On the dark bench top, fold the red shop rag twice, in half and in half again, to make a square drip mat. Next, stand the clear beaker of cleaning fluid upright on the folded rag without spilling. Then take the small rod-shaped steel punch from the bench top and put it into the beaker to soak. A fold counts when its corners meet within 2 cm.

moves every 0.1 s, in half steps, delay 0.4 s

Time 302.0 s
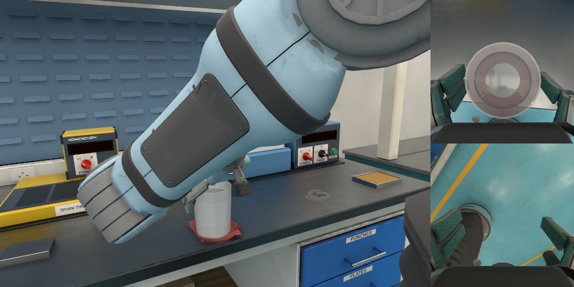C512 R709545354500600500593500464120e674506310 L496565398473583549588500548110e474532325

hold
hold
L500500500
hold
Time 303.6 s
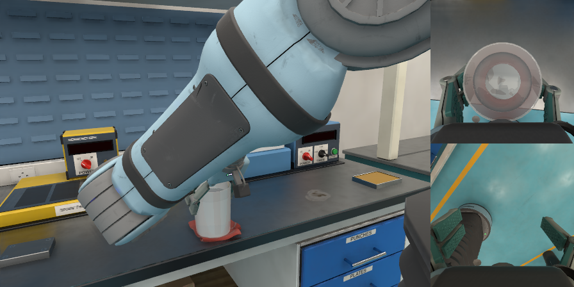C512 R709545355500600500593500464120e674506310 L496565399473583549588500548085e475532325

L533458537501508502500
L546462545502510499500
L557466548504512499500
L567472548504512501500
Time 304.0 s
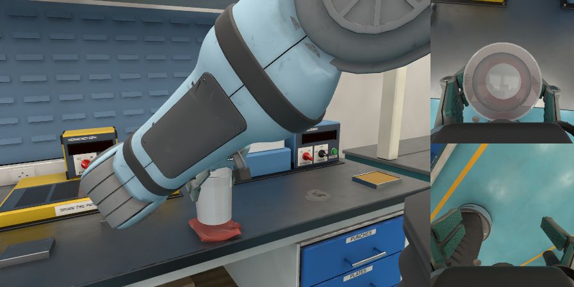C512 R709545354500600500593500464120e674506310 L497557400474583549588500547085e474529329

L572480544502512501500
L576488541502514499500
L579496536504514499500
L579504530504514499500
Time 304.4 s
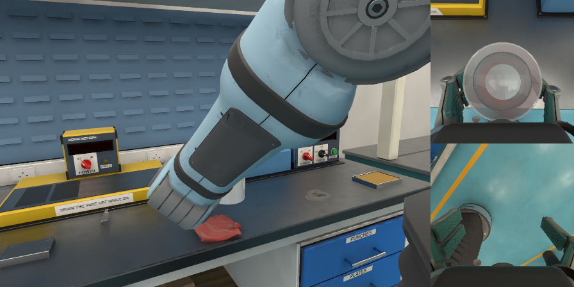C512 R709545355500600500593500464120e674507310 L507550411477583551592500540085e490535339

L579518522502514499500
L573528515501514498500
L559538504501512498500
L544544494502510499500
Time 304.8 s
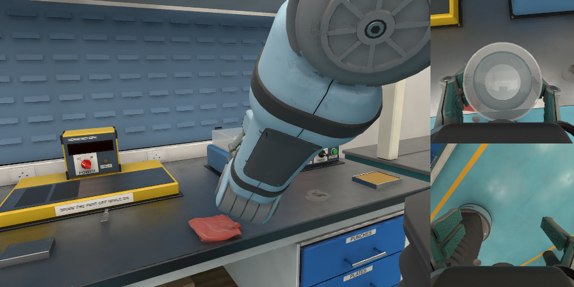C512 R709545355500600500593500464120e674507310 L524549420482583553595501531085e512539347

L523542492502508499500
L507534494
L501526498
L499520498
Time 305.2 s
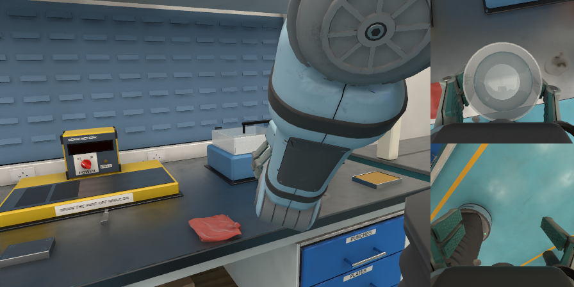C512 R710545355500600500593500464120e674506310 L538556422487583554597501522085e526542346

L499514498
L499508496
L499506496
L499504498
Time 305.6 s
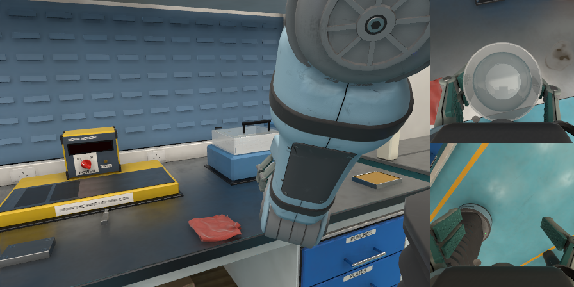C512 R709545355500600500593500464120e674506310 L540564422489583555598500520085e527546342

hold
hold
hold
L499502498500500500531
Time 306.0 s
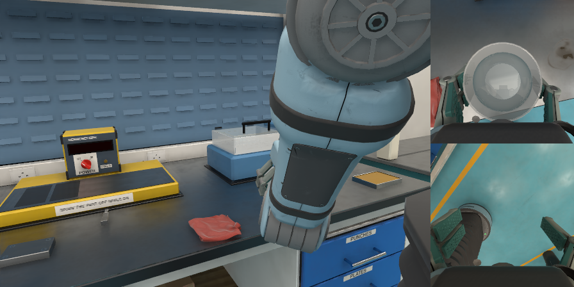C512 R709545355500600500593500464120e674506310 L540567422488583555598500520085e527547340

hold
hold
L500500500
hold
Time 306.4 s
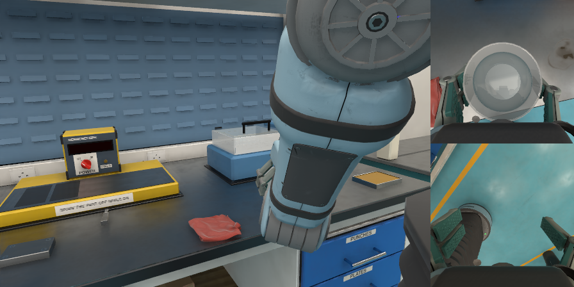C512 R709545355500600500593500464120e674506310 L540567422488583555598501520085e527547340

hold
L502488491499500498504
L504466478
L506452469
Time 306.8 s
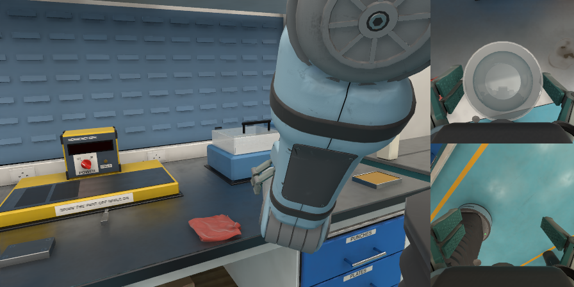C512 R709545354500600500593500464120e674506310 L540567422488583555598501520117e527547340

L507450467
L507450467
L507450467
L505462474
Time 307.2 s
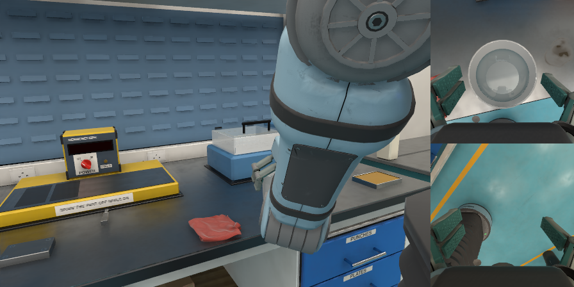C512 R709545355500600500593500464120e674506310 L540562418489583555598500520120e527547340

L503482489
hold
hold
hold
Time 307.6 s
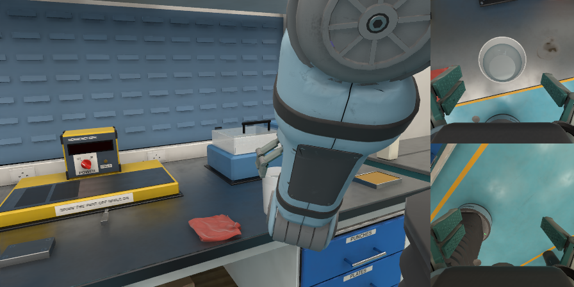C512 R709545354500600500593500464120e674506310 L542551411489582556598499520120e530547341

L490486501505512505485
L478476504508524508472
L470478510507530510500
L466484513503532512467
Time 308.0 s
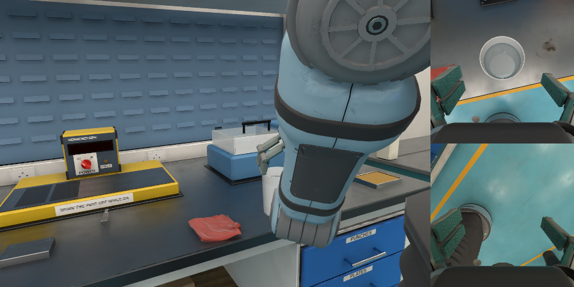C512 R709545355500600500593500464120e674506310 L542550410489583555598500520120e531546341

L461490515499534513500
L457492516496534514487
L454498515494532514500
L452502515492532515483
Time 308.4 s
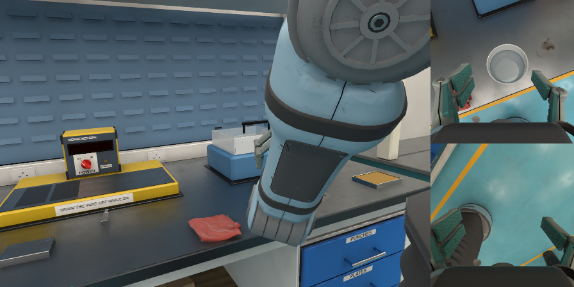C512 R709545354500600500593500464120e674506310 L537546412494580560600506502086e523545342

L452506513490530515500
L449510512487530514486
L451516511485530514500
L453520509483528513500
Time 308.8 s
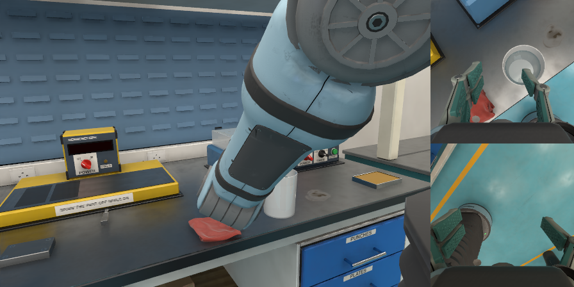C512 R709545354500600500593500464120e674506310 L528545415500581558596516477064e505540345

L456522506481526514500
L458526505479526514500
L461530502478526512500
L465534501478526512500
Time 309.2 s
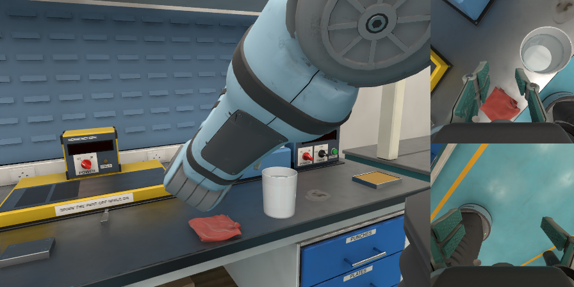C512 R709545354500600500593500464120e674506310 L517548418504588548586522453044e494532346

L468536498478524512500
L470540496476524511500
L474542495475524509500
L479546491475524509500
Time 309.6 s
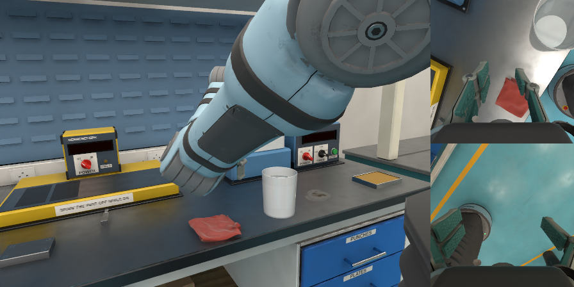C512 R709545354500600500593500464120e674506310 L508554419505595532572519433044e492528349

L482554488475520509500
L484558488477516508500
L492534492487508506500
L499512496
